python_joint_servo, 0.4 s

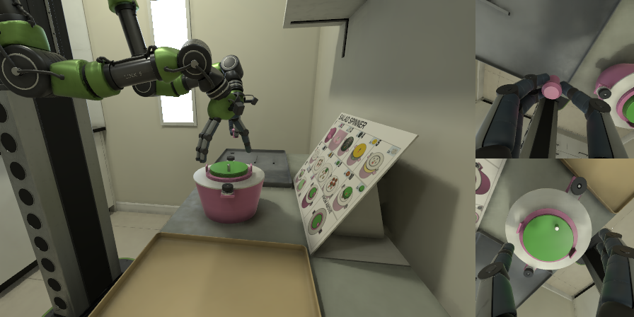R joints -17 9 92 20 -67 145, 558 -45 184, 3 -3 -100, -66 -76 1, 126, tips 0 -75 145, 12 75 146, -12 75 146. L joints 6 5 99 33 -90 114, 514 214 190, -3 7 -100, 43 -90 -8, 12, tips 0 14 145, 12 -16 146, -12 -14 147. Torso joints 800. Base. Camera 727 -580 336, -24 93 -29, 97 25 -1
right.servo_j([-0.294, 0.165, 1.603, 0.348, -1.161, 2.526])
right.gripper.move(0.126)
right.move_thumb(0.000, -0.075, 0.145)
right.move_index(0.012, 0.075, 0.146)
right.move_middle(-0.012, 0.075, 0.146)
left.servo_j([0.096, 0.085, 1.736, 0.578, -1.578, 1.992])
left.gripper.move(0.012)
left.move_thumb(0.000, 0.014, 0.145)
left.move_index(0.012, -0.016, 0.146)
left.move_middle(-0.012, -0.014, 0.147)
torso.move(0.800)
base.move(0.000, 0.000, 0.000)

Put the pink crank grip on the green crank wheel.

right.servo_j([-0.038, 0.141, 1.736, 0.479, -1.373, 2.341])
right.move_thumb(0.000, -0.078, 0.143)
right.move_index(0.012, 0.077, 0.145)
right.move_middle(-0.012, 0.078, 0.145)
left.servo_j([-0.168, 0.141, 1.675, 0.501, -1.441, 2.209])
left.gripper.move(0.000)
left.move_thumb(0.000, 0.007, 0.143)
left.move_index(0.012, -0.009, 0.143)
left.move_middle(-0.012, -0.007, 0.144)
